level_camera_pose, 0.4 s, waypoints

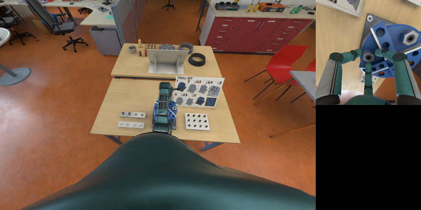R 64 719 495, 0 100 0, -29 0 -96, 38, tips 0 -27 153, 24 14 152, -24 14 152. Camera 917, 0 85 53, 100 0 0
R516680374500600500471500404038t500500500i500500500m500500500

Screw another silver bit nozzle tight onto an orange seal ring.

R516680374500600500470500404029t500506500i496498500m504498500
